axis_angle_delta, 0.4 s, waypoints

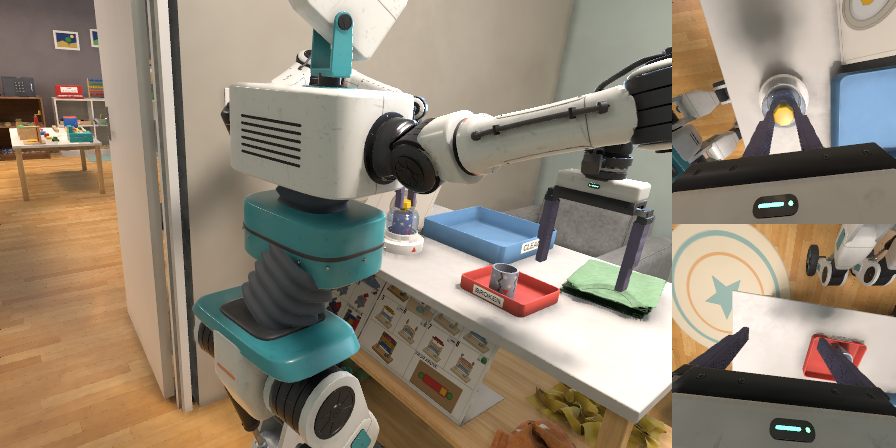R 300 -420 163, 0 0 -100, 14 99 0, 128. L 471 86 136, 0 0 -100, 99 -14 0, 36. Base. Camera -518 -610 460, 68 66 -32, 71 -70 5

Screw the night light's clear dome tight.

right position: 0.0 0.0 0.0
left position: 0.0 0.1 -0.1; rotation: 0.00 0.00 -1.00 46.5; gripper: 2.7
base: 0.0 0.0 0.0
